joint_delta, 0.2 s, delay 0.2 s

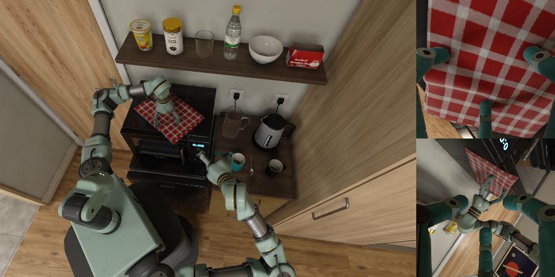R joints 80 36 -51 129 -116 75 78, 421 18 423, 25 83 -50, -97 19 -16, 49, tips 0 -33 147, 28 16 147, -28 16 147. L joints 82 66 -66 107 -140 138 47, 433 390 267, -1 0 -100, 52 86 -1, 99, tips 0 58 147, 49 -29 147, -50 -29 147. Torso joints 487. Camera 174 -247 1173, 34 39 -86, 79 -62 3

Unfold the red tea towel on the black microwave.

R445514504509498423393501t500500500i500500500m500500500 L497486497479497482629498t500499500i496500501m499501500 T501
